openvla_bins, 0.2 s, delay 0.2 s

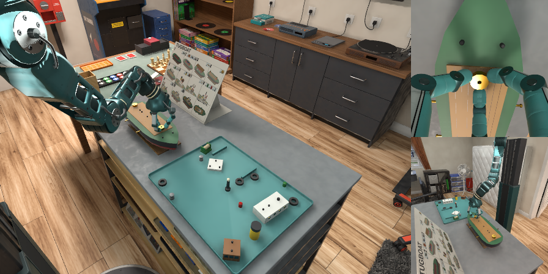R -188 -46 1096, -1 78 63, -97 14 -19, 22, tips 0 -20 151, 18 10 152, -16 9 151. Base. Camera 1586, 0 -78 -63

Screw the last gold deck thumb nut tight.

128 128 128 128 71 83 32 128 128 128 128 128 128 128 128 128 128 128 128
